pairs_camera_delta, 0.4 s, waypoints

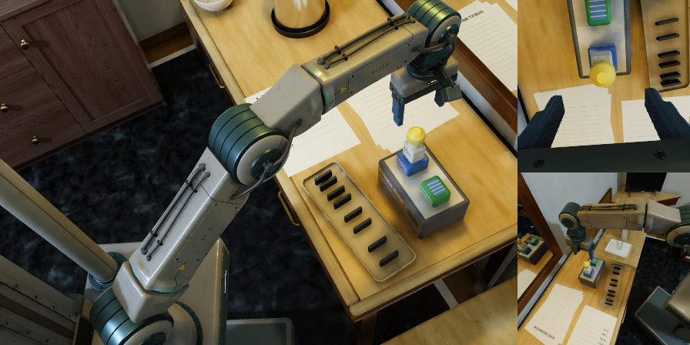R 312 -124 1015, 17 50 85, -90 42 -7, 80. Camera 1152, -17 -50 -85

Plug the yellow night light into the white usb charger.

position x=-2 y=-10 z=-17 rotation rx=+0.3 ry=+0.0 rz=-0.1
